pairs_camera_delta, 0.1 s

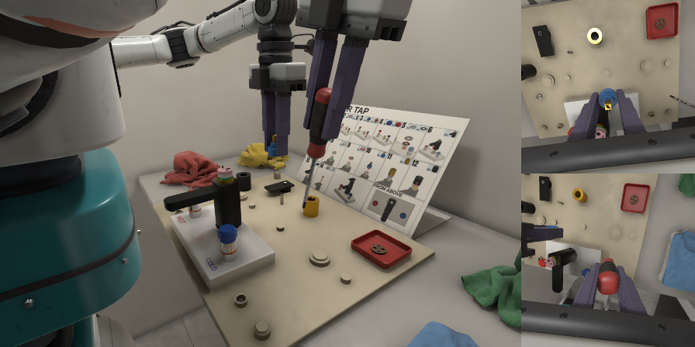R 87 -69 391, -10 85 52, 52 49 -70, 29. L 32 -55 578, 2 93 37, 53 30 -79, 32. Base. Camera 382, -2 -93 -36

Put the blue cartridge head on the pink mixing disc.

R: position x=+0 y=+0 z=+0 grip=-28 | L: position x=-30 y=-2 z=-8 rotation rx=-0.2 ry=-0.2 rz=+0.3 grip=-32 | base forward=+0 left=+0 turn_left=+0.0
